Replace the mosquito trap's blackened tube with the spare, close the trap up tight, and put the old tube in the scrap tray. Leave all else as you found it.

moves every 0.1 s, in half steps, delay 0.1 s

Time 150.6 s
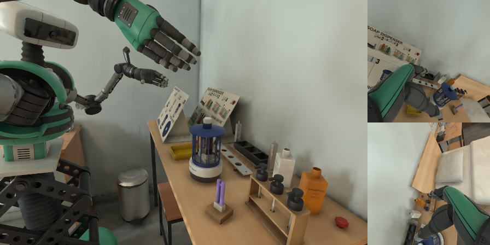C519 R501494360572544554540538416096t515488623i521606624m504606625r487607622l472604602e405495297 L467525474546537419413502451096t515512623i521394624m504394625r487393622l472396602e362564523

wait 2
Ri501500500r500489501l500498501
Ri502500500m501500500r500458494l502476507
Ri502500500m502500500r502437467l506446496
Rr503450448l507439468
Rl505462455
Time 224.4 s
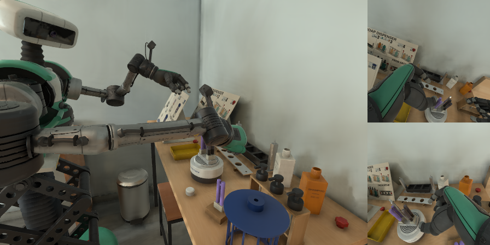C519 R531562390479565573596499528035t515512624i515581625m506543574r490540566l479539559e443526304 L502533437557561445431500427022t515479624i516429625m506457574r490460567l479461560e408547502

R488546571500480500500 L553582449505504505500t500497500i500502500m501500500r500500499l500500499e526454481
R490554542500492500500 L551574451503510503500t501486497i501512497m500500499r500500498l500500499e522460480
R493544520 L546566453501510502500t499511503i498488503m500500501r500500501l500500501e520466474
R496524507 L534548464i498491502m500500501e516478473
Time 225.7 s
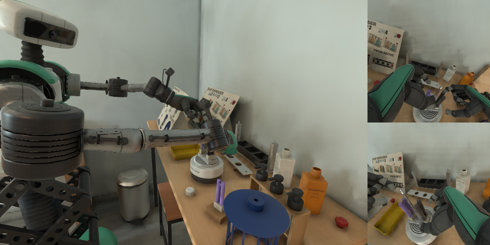C519 R529573404469564570591499541035t515512624i515581625m506543574r490540566l479539559e453528313 L517555421553565445428500431019t515477625i515430626m506457574r490460566l478461559e416535493

R499536511500496500500t500502500i500498500r499500500 L522520480t500496500i500503500
R499544513501496502500t500504500i500496500r500500499e515508517 L525520477t500497499i500503499
R498546515500496500500t500509499i501491499m500500498r500500498l500500498 L521518478t500492498i501508498m500500498r500499498l501500499
R495538514500498500500t500502500i500498500m500501500r501500500l500500501 L516512483t500499500i500501500m499500500r500499500l501500500e508492477
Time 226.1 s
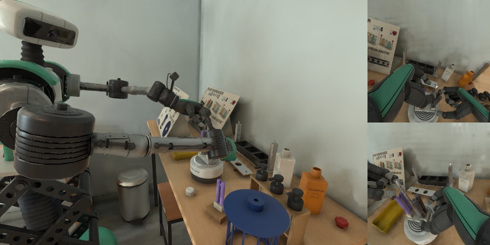C519 R528581406467564569590500543028t515517624i515576625m506543574r490540566l479539559e455530315 L522559417553565445428500431011t515471624i515435625m506457574r490460566l478461559e418536488

R491530515500498500500t500498500i500503500m500500501r500500501l500500501 L508506490t501495499i501505499m500500499r500500499l500500499e505490488
R494520510l500500501 Lt500503501i500497501m500500501r500500501l500500501
R496512507 Lt500498500i500502500l500500501
R499502502 Lt499503501i499497501
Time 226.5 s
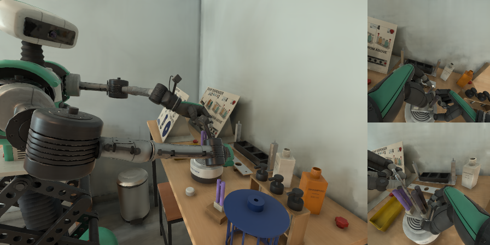C519 R527587408466564569590500544028t515517624i515577625m506543574r490540566l479539560e457532317 L524560415553565445428500431006t515468624i516437625m506457574r490460566l479461559e419535485

hold
Rt500503500i500498500 Lt500499501i500500501
Rt500509500i500492500 Lt500496500i500504500
Rt500511500i500489500 Lt500495500i500505500
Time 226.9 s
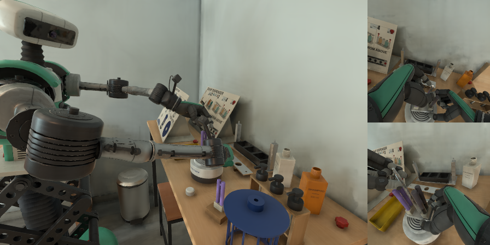C519 R527587408466564569590500544024t515520624i515574625m506543574r490540566l479539560e457532317 L524560415553565445428500431006t515468625i516437626m506457574r490460566l479461560e419535485

Rt500504500i500496500m500500499r500500499 Lt500496500i500506500
Rt500498500m500501500r500501500 Lt500496499i500504499l500500499
Rt500503499i500496499 Lt501490497i502509497m500500497r500500497l500500498
Rt501511498i501489498m500500497r500500498l500500498 Lt501485494i502513494l501500497
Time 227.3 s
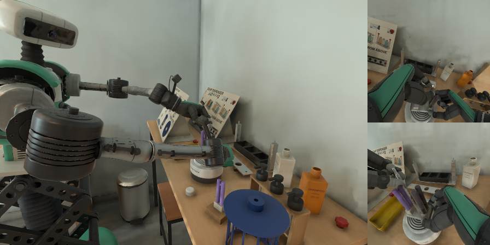C519 R527587408466564569590500544018t515524624i515570625m506544574r490541566l479539560e457532317 L523560415553565445428500431000t515464624i516444625m506457573r490460565l478461559e419535485

Rt501517496i502483496r500500497l501500497 Lt501485494i502512495m500500497r500500497
Rm500500497 Lt501484494i502513495m500500497r500500497l501499497
Rt501516496i502484496m500500497r500500497l501501497 Lm500500497r500500497
Rm500500497r500500497 Li502512495m500500497r500500497l500500498
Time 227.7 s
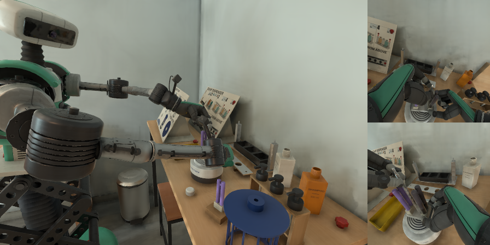C519 R527587408466564569590500544015t515526624i515567625m507544570r490541563l479539556e457532317 L524560415553565445428500431000t515463624i516445624m506456569r490460561l479460555e419535484

Rm500500497l500500498 Lm500500497r500500497l500500498
Rm500500497r500500497l500500498
Lm500500497r500499497l500499498
R500494500m500500497r500501497l500501498
R500490500 Lm500500497l500499498
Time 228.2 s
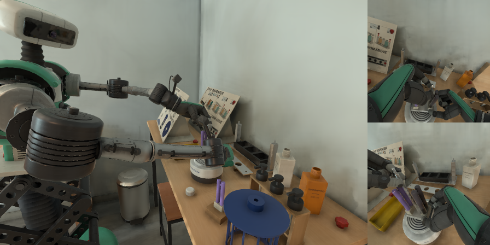C519 R527587408466564569590500544015t515526624i515567625m507544566r490541558l479540553e457532317 L524560415553565445428500431000t515463624i516445624m507456565r490459557l478459552e419535484

R500486500
R500482500m500501498r499501498l500501499 Lm500499498r499499499l500499499
R500478500
R498482499
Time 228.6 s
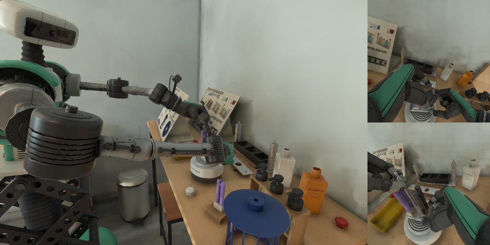C519 R528584408466564569590499544015t515526624i515568625m507544564r490542557l478541552e457531317 L524560415553565445428500431000t515463624i516445624m507456563r490458556l478459551e419535485

R498484501 Lr500498499
R500482500
R500480500
R498482501
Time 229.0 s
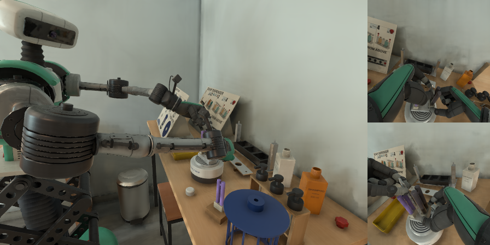C519 R527581408466564569590500544015t515526624i515568625m507545563r490542556l478542551e456530316 L524560415553565445428500431000t515463624i516445624m507455563r490457556l478458551e419535484

R499488502
hold
hold
R500498500
R499496498 Lt501488496i501509496
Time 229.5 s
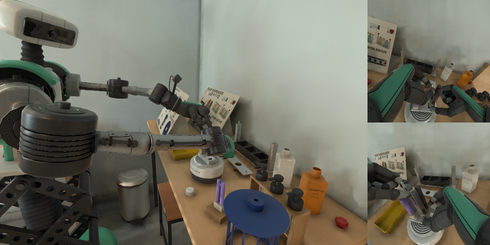C519 R527579408466564569590500544015t515526624i515568625m507545563r490542556l478542551e456530316 L524560415553565445428500431000t515463624i516445624m507455563r490457555l478458551e419535484

R501486496 Lt500496499i500503499
R504474491 Lt500501500i500499500e501490502
R507452486497496497500 Lt500501500i500499500e501482504
R509432485494490493500 L499498502t500501500i500498500
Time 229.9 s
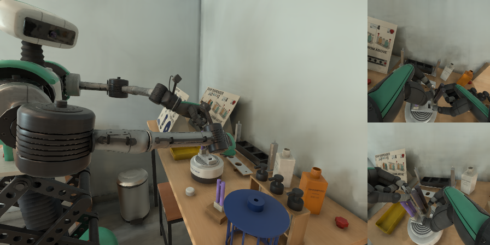C519 R528575407466564569590500545015t515526624i515568625m507545563r490542556l478542551e456529315 L524560415553565445428500431000t515465624i516444624m507455563r490457555l478458551e419534485

R507412494488480485500 L490494511t500501500i500497500e496488516
R502398506481468476500 L481488522t500501499e489488530
R496390516479462468500 L465478538t500508500i499492501m500500502r500501502l500501501
R493388520479460466500 L451466550t500509500i499491501m500501507r500502506l501502505
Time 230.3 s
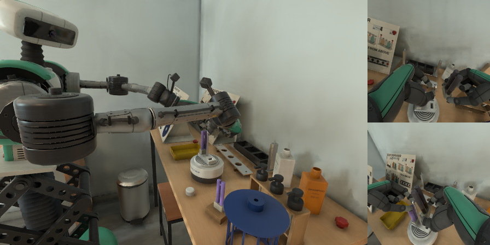C519 R529557406465575556580493559015t515526624i515568625m507545563r490542556l478542551e457525316 L521559418553565445428500431003t515466624i516441624m507455563r490457556l478458551e419531488

R493388520478460464500 L442452565i499492501m500500506r500502504l500501504
R491386521480458464500 L438442572t500504500m500503505r500503504l501502504
R491394521482458463500 L433438575500502500500i500498500m500502504r500502504l501502503
R488410526484460463500 L431436576m499500505l501501503
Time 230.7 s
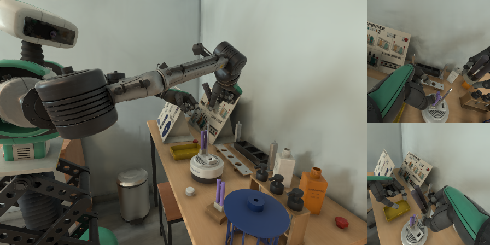C519 R528535409473590535557486581015t515526624i515568625m507545563r490542556l478542551e462518324 L509549432553564445428500430015t515475624i515432625m507457570r490460561l478461556e411528503

R484464541486462462500 L430442578
R480520557486462462500 L429448583500502500500m500499502r500500502l500500501
R477564568488462462500e511510518 L427458585l500500501
R474580573490466463500e507514511 L425464586499504502500r500499501
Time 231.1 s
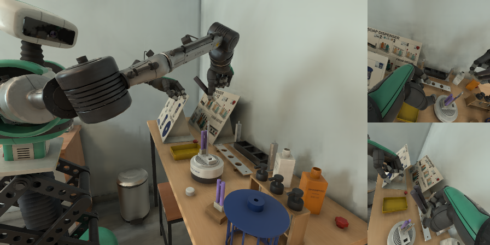C519 R525531418492598520528483594015t515526624i515568625m507545563r490542556l478542551e465513331 L495538448553564445428501431017t515475624i516431625m506457574r490461565l479462558e397523518

R472590574492468463500e507516511 L423472586r500499501l500499501
R471588572494470462500 L424478588
R471586572494472462500 L427484583502502499500
R473592569494474462500 L433492575
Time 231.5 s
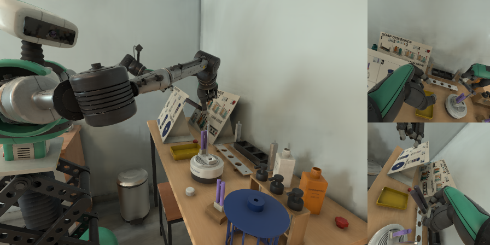C519 R520552434517598514499486599015t515526624i515568625m507545563r490542556l478542551e468518336 L478532468552564444427500432017t515475624i516431625m507457574r490460566l478461560e371522532

R473592571497476464500 L451494556500502500500
R475590571497478464500e511518528 L470496537
R475590571497480464500e514516538 L488498516
R475590569497482466500e513518542
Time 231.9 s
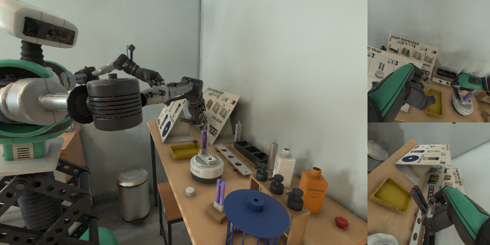C519 R516568447537592515482491598015t515526624i515568625m507545563r490542556l478542551e470521340 L471532476552564443426500432017t515475624i516431625m507457574r490460566l478461560e360523535

R474592567498486468500e513522548 L500498500
R477590562498490469500e511524551
R481588544498494478500e509530543
R490578525500496485500e503532528 Le498496501
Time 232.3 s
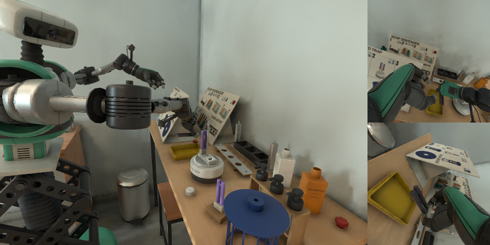C519 R512586460554582517471499596015t515526624i515568625m507545563r490542556l478542551e473525350 L470532477552564443426500433017t515475624i516431625m507457574r490460566l478461560e359523535

R498558509
R501538502
R499520498
R500506500
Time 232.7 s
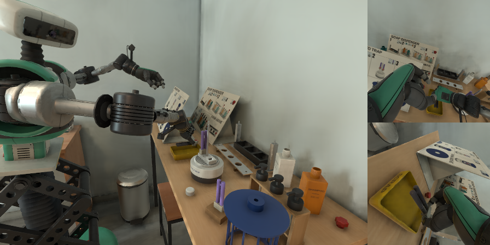C519 R511597463557580518470500595015t515526624i515568625m507545563r490542556l478542551e473531354 L471531477552564443426500433017t515475624i516431625m507457574r490460566l478461560e359522535

R500500500
hold
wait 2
R501508502
R500518506500498500500
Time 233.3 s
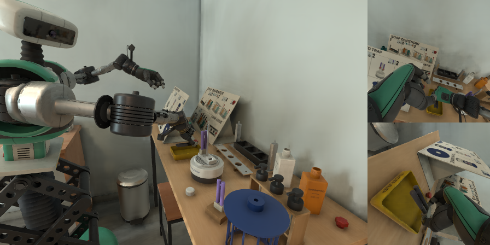C519 R511598463557580518470500595015t515526624i515568625m507545563r490542556l478542551e473532355 L470531477552564443426500433017t515475624i516431625m507457574r490460566l478461560e359522535

R500528508
R500532506500498500500i503483495r500501500l500500499
R501532502
R498522501
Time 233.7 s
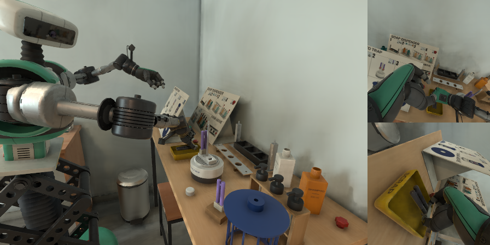C519 R511604464557580519469500595015t515526624i515568625m507545563r490542556l478542551e473534357 L471532477552564443426500433017t515475624i516431625m507457574r490460566l478461560e359522535

R498510501
hold
R500500500
hold
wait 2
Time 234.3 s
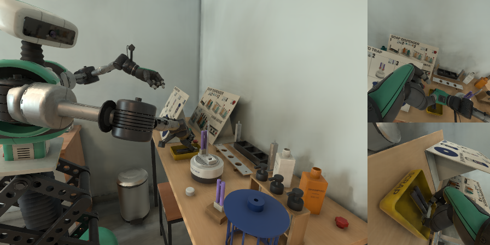C519 R511606464557580519469500595015t515526624i516567625m507545563r490543556l478542551e473536357 L471532477552564443426500433017t515475624i516431625m507457574r490460566l478461560e359522535

R500502500
R500506500
R500508500
R500510500
R500510500
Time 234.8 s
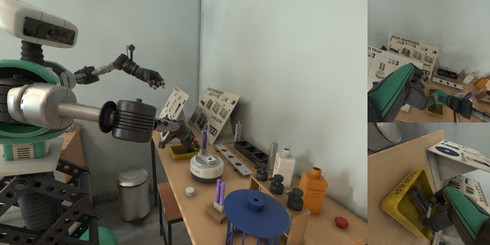C519 R511607464557580519469500595015t515526624i516567625m507545563r490543556l478542551e473536358 L471532477552564443426500433017t515475624i516431625m507457574r490460566l478461560e359522535

R499512498
R500498500t501508498i501492498
Rt501500500i501500500
Rt500499500i500501500
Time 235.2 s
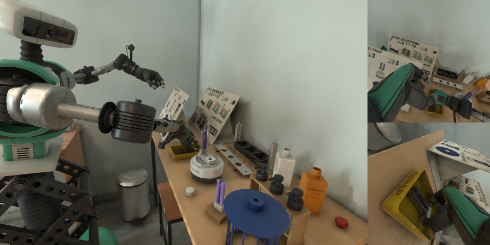C519 R511607464557580519469500595016t515525624i515568625m507545563r490543556l478542551e473537358 L470532477552564443426500433017t515475624i516431625m507457574r490460566l478461560e359522535

Rt500499500i500502500
Rt500499500i500502500
Rt500498500i500503500
R500500500t500497500i500504500
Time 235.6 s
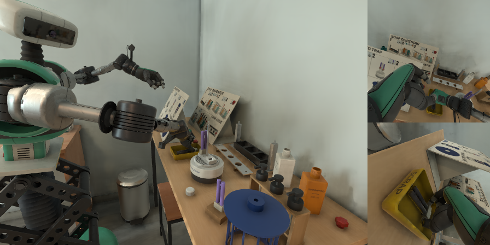C519 R511607464557580519469500595019t515523624i515570625m507545563r490543556l478542551e473537358 L470531477552564443426500433017t515475624i516431625m507457574r490460566l478461560e359522535

hold
R500496500
R500486500
R500472500i500499500
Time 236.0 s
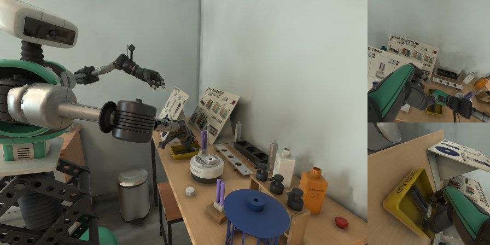C519 R512607464557580519469500595023t515521624i515574625m507545563r490543556l478542551e473537358 L471532477552564443426500433017t515475624i516431625m507457574r490460566l478461560e359522535

R500460500i500499500m500499505r500499504l500499501
R498462501m500499506l501498505
R498478501m500500506r500497504l501499504
Ri500501500m500500506r500499505l501499506
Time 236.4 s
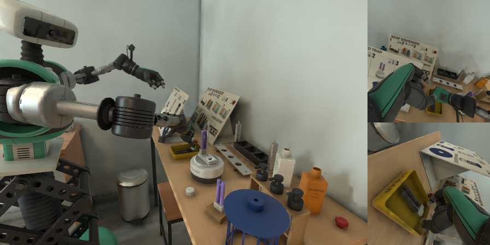C519 R511600464557580519469500595022t515521624i515573625m507544568r490542560l478540554e473534356 L470531477552564443426500433017t515475624i516431625m507457574r490460566l478461560e359522535

Rm500500505r500499505
Rr500500504l500499504
Rl500500502
R500498500m500500501r500500501
R499488498
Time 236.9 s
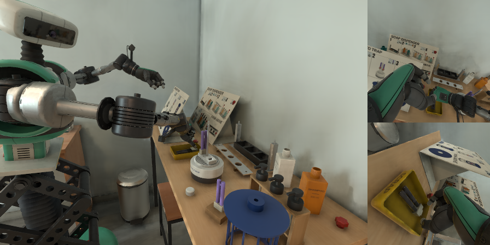C519 R511600464557580519469500595023t515521624i515574625m507544573r490540565l478539559e473533356 L471532477552564443426500433017t515475624i516431625m507457574r490460566l478461560e359522535

R499472498502500499500t501497500i500502500
R499452490511508503500t501492500i500508500
R497438480523518508500t500492500
R494440470534528512500i500505500
